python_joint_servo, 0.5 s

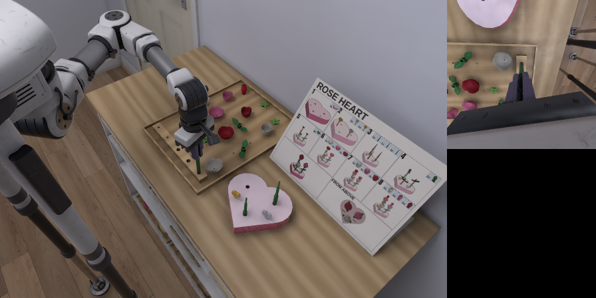R joints -22 91 92 135 90 88 -18, 477 -242 118, 0 0 -100, -100 10 0, 7. Torso joints 687. Base. Camera 3 -637 858, 55 35 -76, 54 -84 0
arm.servo_j([-0.387, 1.592, 1.599, 2.362, 1.574, 1.531, -0.307])
arm.gripper.move(0.007)
torso.move(0.687)
base.move(0.000, 0.000, 0.000)

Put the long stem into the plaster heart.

arm.servo_j([-0.342, 1.650, 1.480, 2.309, 1.449, 1.580, -0.303])
arm.gripper.move(0.000)
